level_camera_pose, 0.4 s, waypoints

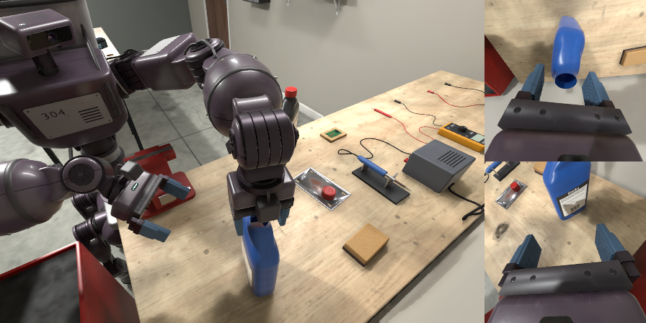R -155 392 291, 85 50 -15, -18 0 -98, 94. L 20 350 243, 0 100 0, 97 0 24, 66. Camera 563, -2 66 75, 100 3 0
R461598323585550485482500402094 L505588311500600500597500524066

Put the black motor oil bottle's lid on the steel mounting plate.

L509574325500600500600500494066
